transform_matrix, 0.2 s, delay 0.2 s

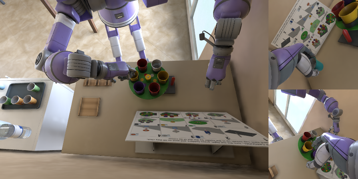R 479 -50 163, 0 0 -100, -17 99 0, 60, tips 15 9 124, 24 84 126, 6 84 125, -10 40 66. L 572 329 102, 15 21 -97, -83 56 0, 38, tips 15 -19 124, 24 -71 126, 7 -72 125, -10 -41 61. Camera 782 16 721, -39 -4 -92, 20 97 -13
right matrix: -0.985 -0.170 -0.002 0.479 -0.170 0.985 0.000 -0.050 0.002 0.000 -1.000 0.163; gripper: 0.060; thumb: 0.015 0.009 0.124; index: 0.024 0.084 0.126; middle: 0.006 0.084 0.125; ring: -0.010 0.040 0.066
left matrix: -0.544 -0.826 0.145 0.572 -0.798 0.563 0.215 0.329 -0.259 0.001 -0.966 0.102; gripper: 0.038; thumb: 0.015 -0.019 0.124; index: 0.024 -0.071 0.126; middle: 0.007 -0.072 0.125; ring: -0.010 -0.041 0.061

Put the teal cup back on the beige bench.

right matrix: -0.985 -0.171 -0.003 0.479 -0.171 0.985 0.000 -0.050 0.003 0.001 -1.000 0.163; thumb: 0.015 0.010 0.124
left matrix: -0.487 -0.862 0.138 0.584 -0.832 0.507 0.226 0.346 -0.265 -0.005 -0.964 0.063; gripper: 0.023; thumb: 0.015 -0.022 0.124; index: 0.024 -0.071 0.125; middle: 0.007 -0.071 0.125
